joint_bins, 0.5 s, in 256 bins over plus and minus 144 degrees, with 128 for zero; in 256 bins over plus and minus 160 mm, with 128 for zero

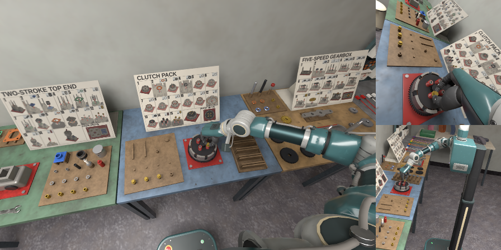R joints 47 64 -76 108 69 -36 -8, 468 -178 903, 0 -1 -100, 64 77 -1, 0, tips 14 35 124, 16 57 125, 7 44 64, -10 41 57, -21 41 51. Torso joints 815. Base. Head -11 53. Camera 126 -19 1528, 59 -11 -80, -19 -98 0

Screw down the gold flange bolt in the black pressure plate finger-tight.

107 118 150 137 86 100 182 1 128 128 128 128 128 128 128 129 128 128 128 128 128 128 128 129 128 128 128 128 128
